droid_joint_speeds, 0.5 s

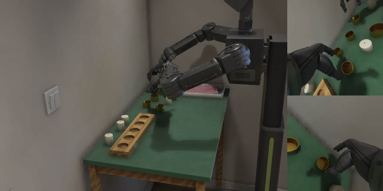R joints 96 52 -121 86 67 -33 46, 617 -305 102, 0 0 -100, 100 9 0, 71, tips 12 -3 104, 19 79 107, 5 82 105, -8 34 55, -18 33 50. L joints 65 23 -82 104 37 -72 58, 509 -26 103, 0 1 -100, -91 41 0, 72, tips 13 3 105, 20 -81 107, 5 -82 105, -8 -34 55, -18 -33 50. Torso joints 795. Base. Camera -8 1644 749, 32 -88 -35, -94 -33 -5

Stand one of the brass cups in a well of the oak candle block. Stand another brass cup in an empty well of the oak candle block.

[0.03, 0.00, -0.02, 0.01, 0.03, 0.00, -0.01, 0.12, 0.000, 0.000, 0.000, 0.000, 0.000, 0.000, 0.000, 0.000, 0.000, 0.000, 0.000, 0.000, 0.000, 0.000, 0.000, 0.01, 0.00, 0.00, 0.01, 0.01, -0.01, 0.00, 0.10, 0.000, 0.000, 0.000, 0.000, 0.000, 0.000, 0.000, 0.000, 0.000, 0.000, 0.000, 0.000, 0.000, 0.000, 0.000, -0.009, 0.000, 0.000, 0.000]
